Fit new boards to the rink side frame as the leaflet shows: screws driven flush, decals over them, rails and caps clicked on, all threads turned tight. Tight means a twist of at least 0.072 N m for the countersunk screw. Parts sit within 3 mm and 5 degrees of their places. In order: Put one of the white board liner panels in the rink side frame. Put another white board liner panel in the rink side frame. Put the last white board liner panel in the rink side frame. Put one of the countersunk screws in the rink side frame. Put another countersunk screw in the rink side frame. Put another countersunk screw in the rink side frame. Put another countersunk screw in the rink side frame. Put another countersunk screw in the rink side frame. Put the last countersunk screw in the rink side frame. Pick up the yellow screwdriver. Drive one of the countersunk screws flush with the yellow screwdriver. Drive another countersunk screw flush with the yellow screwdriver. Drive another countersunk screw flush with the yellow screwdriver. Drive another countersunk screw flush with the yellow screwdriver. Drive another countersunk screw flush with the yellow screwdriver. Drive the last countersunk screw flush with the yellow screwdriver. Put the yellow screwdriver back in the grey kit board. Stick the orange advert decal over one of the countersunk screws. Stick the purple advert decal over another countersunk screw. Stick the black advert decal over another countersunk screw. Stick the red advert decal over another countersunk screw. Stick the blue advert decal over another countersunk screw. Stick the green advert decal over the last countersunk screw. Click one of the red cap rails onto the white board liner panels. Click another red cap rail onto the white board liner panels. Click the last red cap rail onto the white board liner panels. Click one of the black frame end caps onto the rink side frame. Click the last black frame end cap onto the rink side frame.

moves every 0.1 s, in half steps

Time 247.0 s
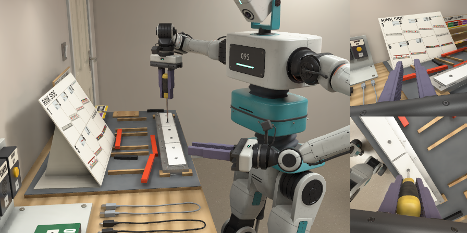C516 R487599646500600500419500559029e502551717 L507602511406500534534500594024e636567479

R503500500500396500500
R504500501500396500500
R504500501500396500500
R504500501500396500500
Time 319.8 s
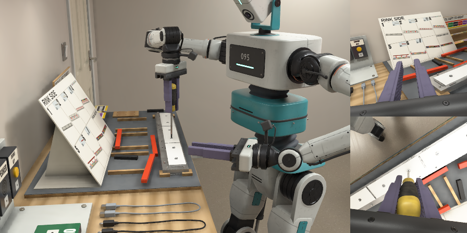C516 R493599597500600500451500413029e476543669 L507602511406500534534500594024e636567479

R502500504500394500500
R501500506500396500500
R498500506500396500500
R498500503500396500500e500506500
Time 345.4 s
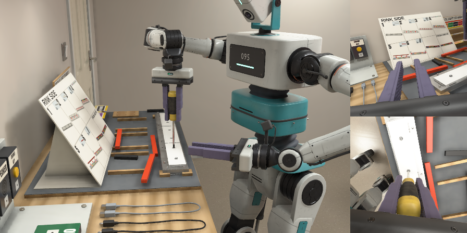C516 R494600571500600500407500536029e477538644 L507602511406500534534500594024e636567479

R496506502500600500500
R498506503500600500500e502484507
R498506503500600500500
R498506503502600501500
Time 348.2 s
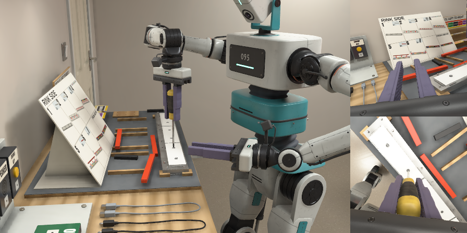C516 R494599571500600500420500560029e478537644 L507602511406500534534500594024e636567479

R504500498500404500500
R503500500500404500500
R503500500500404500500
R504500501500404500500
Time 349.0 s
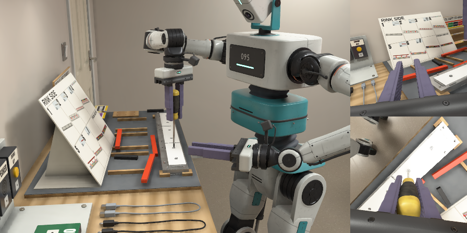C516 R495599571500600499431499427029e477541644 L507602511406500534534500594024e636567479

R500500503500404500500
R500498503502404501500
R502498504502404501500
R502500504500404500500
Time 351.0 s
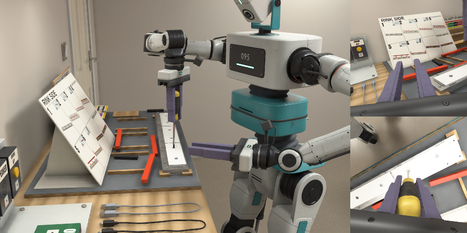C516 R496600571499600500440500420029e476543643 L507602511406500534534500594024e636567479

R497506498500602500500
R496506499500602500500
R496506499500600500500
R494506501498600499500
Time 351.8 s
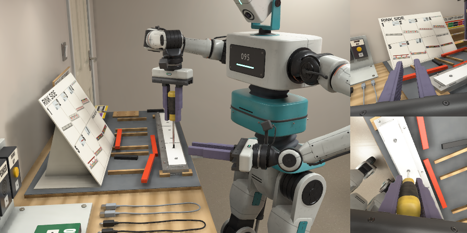C516 R494600571500600500415500553029e477539644 L507602511406500534534500594024e636567479

R496506502500600500500
R498506503502600501500
R498506503500600500500
R498506506500600500500
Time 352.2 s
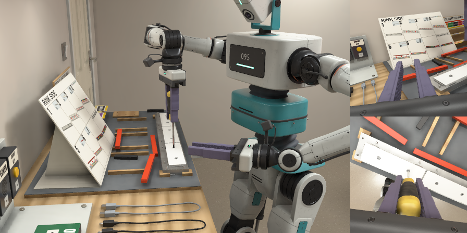C516 R494600572500600500464500593029e477536645 L507602511406500534534500594024e636567479

R499506504500600500500
R499506504502600501500
R499506504502602501500
R501506506500594500500e505482504
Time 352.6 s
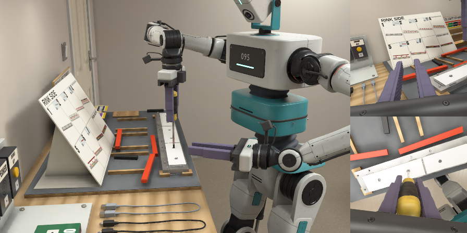C516 R494600572500600500536500593029e478534646 L507602511406500534534500594024e636567479

R500506503500560500500
hold
hold
hold
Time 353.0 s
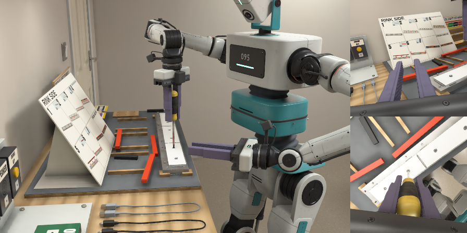C516 R494600573500600500566500575029e479532646 L507602511406500534534500594024e636567479

R499498502500490500500
R499492502501474498500
R498492499501446498500
R498496496500420500500
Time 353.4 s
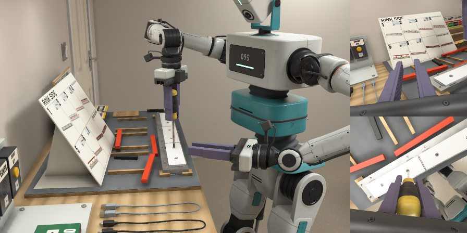C516 R494599573501600500548499588029e478533646 L507602511406500534534500594024e636567479

R498500496499408502500
R498500496499404502500
R500500497500404500500
R502500497500404500500
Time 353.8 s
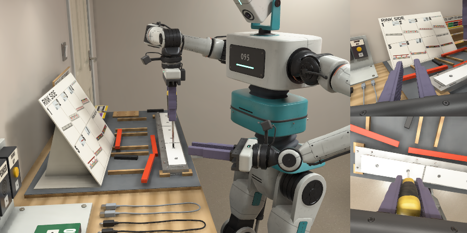C516 R493599572500600500480500598029e478536645 L507602511406500534534500594024e636567479

R502500497500404500500
R502498497500404500500
R502500497500404500500
R502500497500404500500
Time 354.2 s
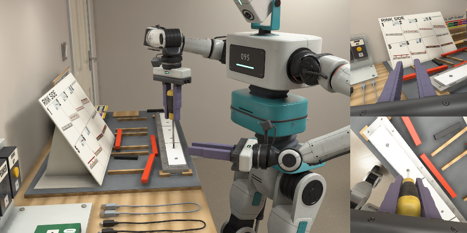C516 R494599571500600500420500560029e477539644 L507602511406500534534500594024e636567479

R504500498500404500500e500504497
R504500498500404500500
R504500501500404500500
R504500501500404500500
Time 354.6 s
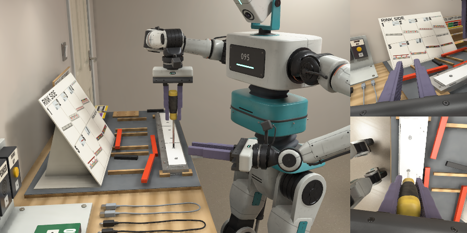C516 R494599571500600500400500501029e477540643 L507602511406500534534500594024e636567479

R504500501500404500500
R503500502500404500500
R503500502500404500500
R500498503500404500500
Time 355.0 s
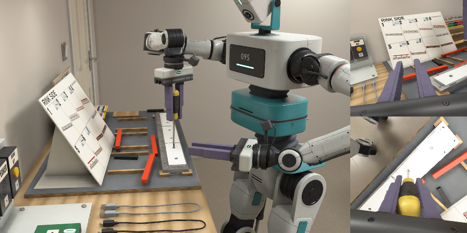C516 R495599571500600500431499428029e477543643 L507602511406500534534500594024e636567479

R502500504500404500500
R502500504500404500500
R500500503500404500500
R500500503502404501500
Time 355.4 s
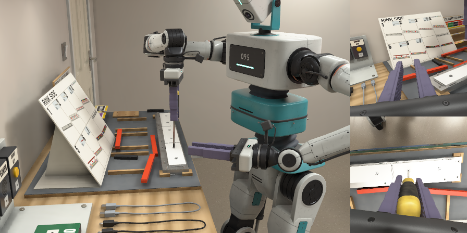C516 R496599572500600499496499400029e476545644 L507602511406500534534500594024e636567479

R499500504502404501500
R499500504500402500500
R498500503500404500500
R498500503500410500500e500500500
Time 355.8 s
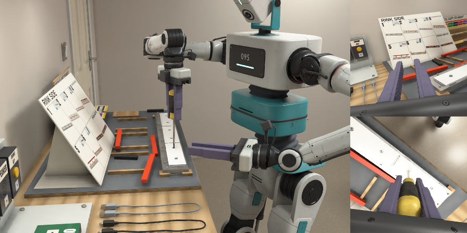C516 R495599573500600499564499423029e476547644 L507602511406500534534500594024e636567479

R499504502500444500500
R500508500500488500500
R501508498502538501500
R503506500501578498500
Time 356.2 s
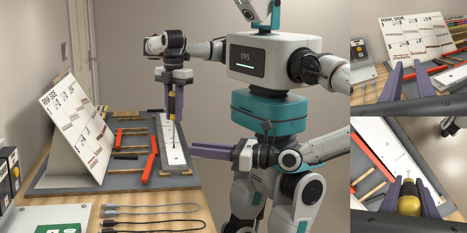C516 R495600573500600500573500431029e476547644 L507602511406500534534500594024e636567479

R501506498501596498500
R502506497500598500500
R502506497500600500500
R500506497501600498500
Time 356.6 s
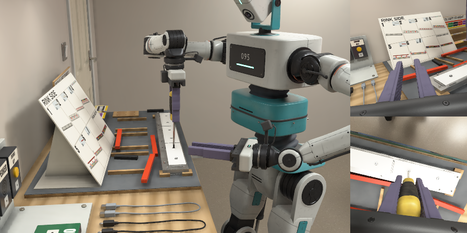C516 R496600572499600499509499400029e476546644 L507602511406500534534500594024e636567479

R498506496501600498500
R500506497500600500500
R500506497500600500500e502486501
R497506498500600500500
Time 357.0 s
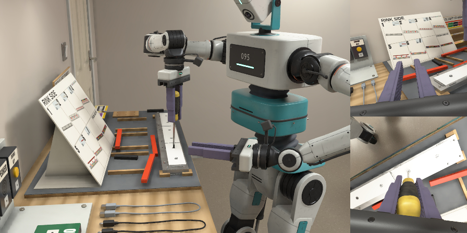C516 R496600571500600500440500420029e476544643 L507602511406500534534500594024e636567479

R497506498500600500500
R496506499500600500500
R496506499500600500500
R494506501500600500500
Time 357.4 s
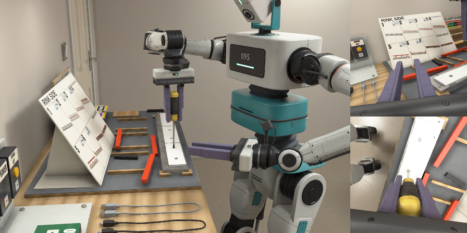C516 R495600571500600500402500482029e477542643 L507602511406500534534500594024e636567479

R494506501500600500500
R496506502500600500500
R496506502500600500500
R496506502500600500500
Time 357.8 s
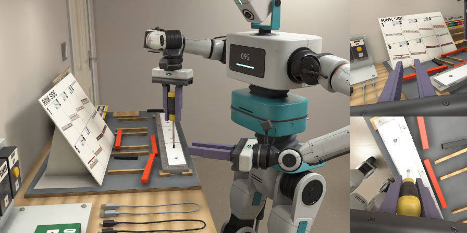C516 R494600571500600500411500545029e477540644 L507602511406500534534500594024e636567479

R498506503500600500500
R496506505500600500500
R498506503500600500500
R499506504502600501500e503482502
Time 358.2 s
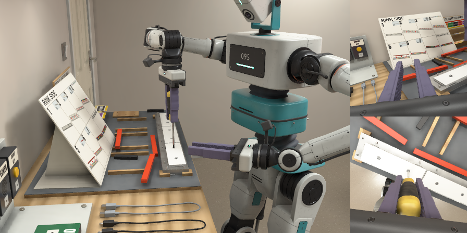C516 R493600572500600500473501596029e477538645 L507602511406500534534500594024e636567479

R499506504502600501500
R499506504500600500500
R499506504500600500500
R501506506501594498500
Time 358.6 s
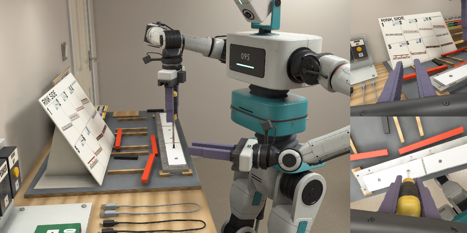C516 R494600573500600500544500590029e478535646 L507602511406500534534500594024e636567479

R500506503501562498500
hold
hold
hold
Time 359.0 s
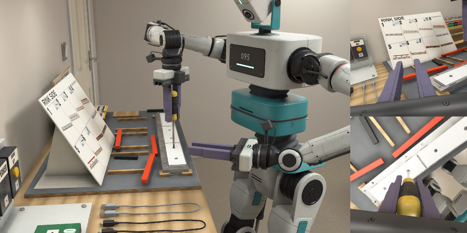C516 R494600573500600500566500575029e478534646 L507602511406500534534500594024e636567479

R500490500502498501500
R501476496502488501500
R501472488500472500500
R503486482500456500500
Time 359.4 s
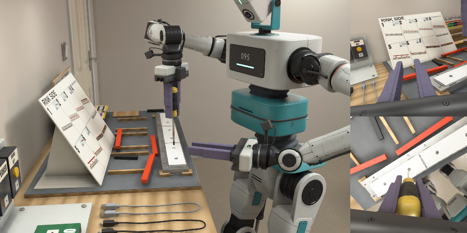C516 R494597572500600500557500582029e478533645 L507602511406500534534500594024e636567479

R502496477500442500500
R502496474500432500500
R503496472500428500500
R504494471500426500500
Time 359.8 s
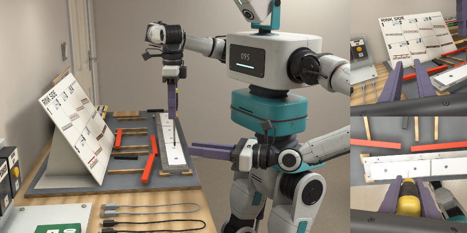C516 R495596565500600501505499600029e479534639 L507602511406500534534500594024e636567479

R504494471500426500500
R503496472500426500500
R503496472497426500500
R504494471497426500500
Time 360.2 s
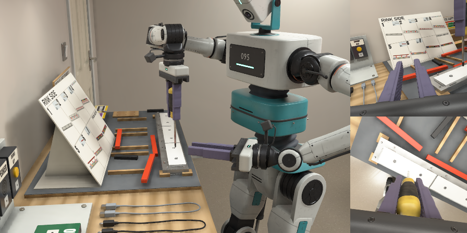C516 R495595559500600500451500587029e481536633 L507602511406500534534500594024e636567479

R504494471500426500500
R503496472500426500500
R503496472500424500500
R501494471500426500500
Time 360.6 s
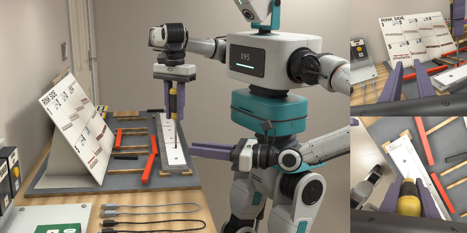C516 R496594553500600501412500548029e483537627 L507602511406500534534500594024e636567479

R503494472500430500500
R504496474499434502500
R504496478497444500500
R502496484498456499500
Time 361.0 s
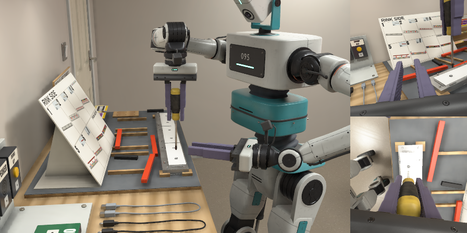C516 R497593548500600500400500504029e485538622 L507602511406500534534500594024e636567479

R501498488500470500500
R500500493500480500500
R500500497500490500500
hold
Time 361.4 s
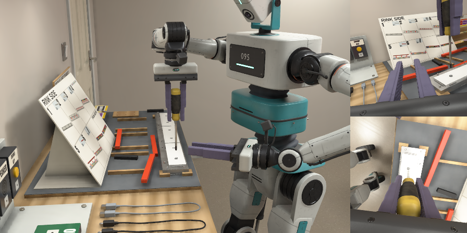C516 R497593546500600500400500491029e486538620 L507602511406500534534500594024e636567479

hold
R500514500500494500500
R501528498500490500500
R500530500500492500500
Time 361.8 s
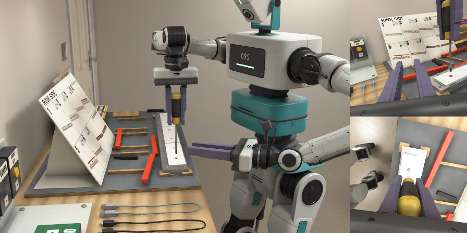C516 R497596546500600500401500487029e486540620 L507602511406500534534500594024e636567479

R500522500500494500500
R500518500
R500514500500506500500
R499508502500540500500
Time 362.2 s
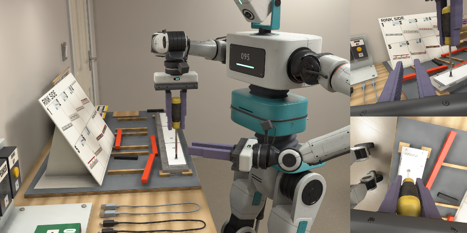C516 R497599546500600500400500490029e485542620 L507602511406500534534500594024e636567479

R497506500500574500500
R496506502500590500500
R496506502500594500500
R496506502500594500500
